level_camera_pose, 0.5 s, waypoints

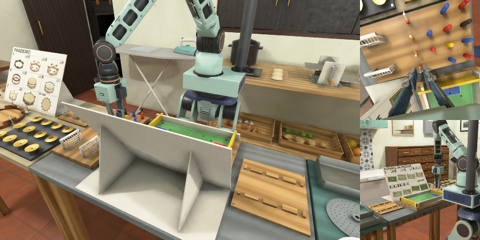R -232 408 644, 0 100 0, 42 0 91, 20. Base. Camera 1296, 1 50 86, 100 -1 0
R442602411500600500542500591020 B500500500

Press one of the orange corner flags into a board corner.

R442601412500600500543500590000
